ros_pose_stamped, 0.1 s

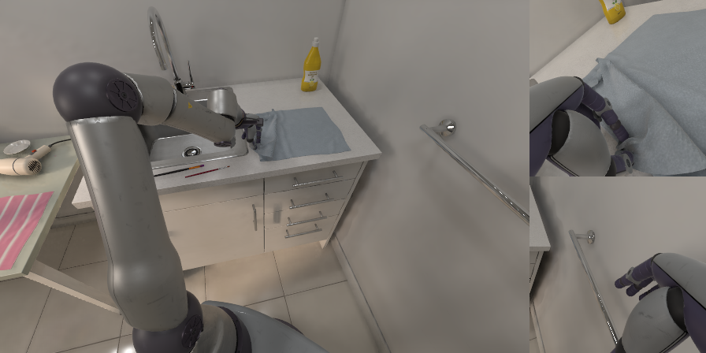R 395 -243 1225, 0 0 -100, 98 -20 0, 106, tips 16 -12 136, 28 115 137, 5 116 138, -18 116 134. L 573 343 924, 5 -14 -99, -97 -23 -2, 0, tips 18 -36 134, 24 -64 135, 5 -35 94, -11 -29 83. Head 27 49. Camera 39 35 1442, 59 30 -75, 45 -89 0
right_pose: {position: {x: 0.3950, y: -0.2427, z: 1.2251}, orientation: {x: 0.775, y: 0.632, z: 0.000, w: 0.000}}
right_gripper: {position: 0.1056}
right_thumb: {thumb_x: 0.0164, thumb_y: -0.0121, thumb_z: 0.1357}
right_index: {index_x: 0.0284, index_y: 0.1147, index_z: 0.1373}
right_middle: {middle_x: 0.0055, middle_y: 0.1156, middle_z: 0.1378}
right_ring: {ring_x: -0.0176, ring_y: 0.1158, ring_z: 0.1339}
left_pose: {position: {x: 0.5725, y: 0.3429, z: 0.9243}, orientation: {x: 0.783, y: -0.618, z: 0.063, w: 0.039}}
left_gripper: {position: 0.0000}
left_thumb: {thumb_x: 0.0179, thumb_y: -0.0358, thumb_z: 0.1345}
left_index: {index_x: 0.0236, index_y: -0.0638, index_z: 0.1352}
left_middle: {middle_x: 0.0055, middle_y: -0.0347, middle_z: 0.0938}
left_ring: {ring_x: -0.0108, ring_y: -0.0287, ring_z: 0.0834}
head: {pan: 0.469, tilt: 0.848}

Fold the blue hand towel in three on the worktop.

right_pose: {position: {x: 0.3954, y: -0.2425, z: 1.2250}, orientation: {x: 0.775, y: 0.632, z: 0.000, w: 0.000}}
left_pose: {position: {x: 0.5756, y: 0.3445, z: 0.9201}, orientation: {x: 0.783, y: -0.618, z: 0.063, w: 0.037}}
left_thumb: {thumb_x: 0.0179, thumb_y: -0.0388, thumb_z: 0.1345}
left_index: {index_x: 0.0236, index_y: -0.0628, index_z: 0.1352}
left_middle: {middle_x: 0.0055, middle_y: -0.0327, middle_z: 0.0888}
left_ring: {ring_x: -0.0108, ring_y: -0.0277, ring_z: 0.0784}
head: {pan: 0.467, tilt: 0.849}
